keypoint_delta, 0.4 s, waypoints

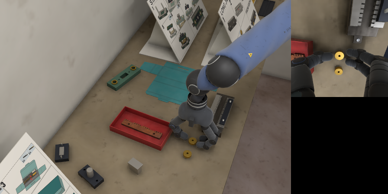R 148 974 800, 1 100 0, 92 0 -40, 34, tips 0 -29 159, 15 27 160, -15 28 160. Base. Camera 987, -1 69 72, 100 1 0

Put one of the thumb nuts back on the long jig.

R500502500507499497494499503t500506498i500496498m500497499 B500500500
